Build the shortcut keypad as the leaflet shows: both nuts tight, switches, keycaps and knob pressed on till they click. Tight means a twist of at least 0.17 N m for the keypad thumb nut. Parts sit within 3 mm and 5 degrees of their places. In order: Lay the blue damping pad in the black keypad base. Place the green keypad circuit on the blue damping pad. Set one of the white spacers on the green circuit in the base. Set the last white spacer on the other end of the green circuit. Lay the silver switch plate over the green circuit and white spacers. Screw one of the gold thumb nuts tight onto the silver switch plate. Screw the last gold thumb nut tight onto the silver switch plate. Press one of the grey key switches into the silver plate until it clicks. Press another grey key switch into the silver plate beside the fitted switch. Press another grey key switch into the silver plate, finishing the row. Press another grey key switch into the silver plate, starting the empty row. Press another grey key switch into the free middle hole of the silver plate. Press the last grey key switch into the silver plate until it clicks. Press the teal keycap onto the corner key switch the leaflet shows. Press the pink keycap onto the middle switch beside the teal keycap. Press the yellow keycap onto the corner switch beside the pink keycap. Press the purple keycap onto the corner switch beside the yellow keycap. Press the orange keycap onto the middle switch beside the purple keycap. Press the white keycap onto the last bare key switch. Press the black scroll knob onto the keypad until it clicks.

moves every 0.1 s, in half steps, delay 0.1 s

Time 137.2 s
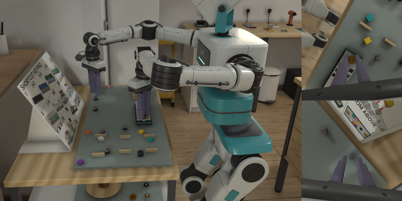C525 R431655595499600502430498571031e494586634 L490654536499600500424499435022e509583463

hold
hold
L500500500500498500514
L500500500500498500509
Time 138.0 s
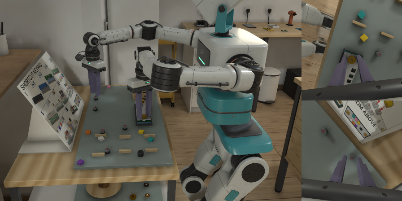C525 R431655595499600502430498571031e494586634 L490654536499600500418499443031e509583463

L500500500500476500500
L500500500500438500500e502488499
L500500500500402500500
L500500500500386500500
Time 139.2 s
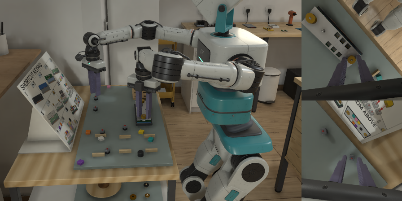C525 R431655595499600502430498571031e494586634 L491654535501600499593499462031e509577464

L500500500501384502500
L500500500501384502500
L501500502502382499500
L500500500500382500500e505478507
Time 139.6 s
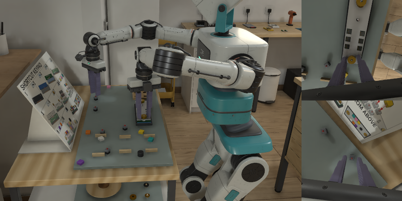C525 R431655595499600502430498571031e494586634 L491654535501600500592500539031e510573465

L498500501500384500500
L500500500500384500500
L500498500500382500500
L500500500500382500500e506474511
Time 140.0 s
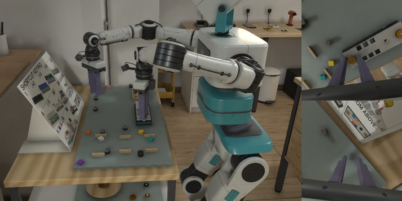C525 R431655595499600502430498571031e494586634 L491654536501600501516499599031e511569466

L500500500500384500500
L500500500500384500500
L500500500500382500500
L500498500500382500500
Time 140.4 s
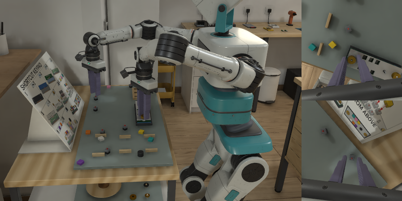C525 R431655595499600502430498571031e494586634 L491654537500600501432499574031e512564468

L502498499500392500500e510472516
L500500500500434500500
L500500500500478500500
hold
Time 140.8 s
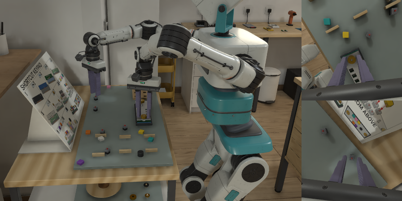C525 R431655595499600502430498571031e494586634 L490654536499600501402499519031e514559471

hold
L500500500500500500495
hold
hold
L500500500500500500495
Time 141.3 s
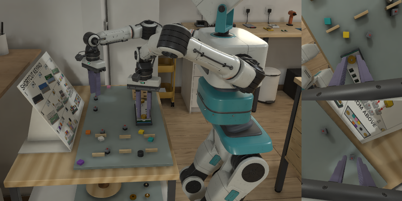C525 R431655595499600502430498571031e494586634 L490654536499600501402499519026e514559471

hold
L500500500500500500495
hold
L500500500500500500495
L500500500500502500500
L500500500500510500500
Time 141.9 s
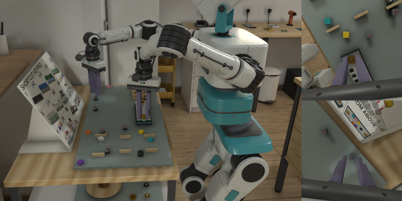C525 R431655595499600502430498571031e494586634 L490654536499600501402499519022e514559471

L500500500500526500500
L500500500500562500500
L500500500500598500500
L500500500500614500500
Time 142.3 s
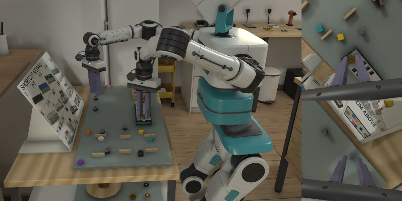C525 R431655595499600502430498571031e494586634 L491654536499600501414499552022e513561469

L500500500500618500500
L500500500500618500500e494520494
L500500500500616500500
L500500500500616500500
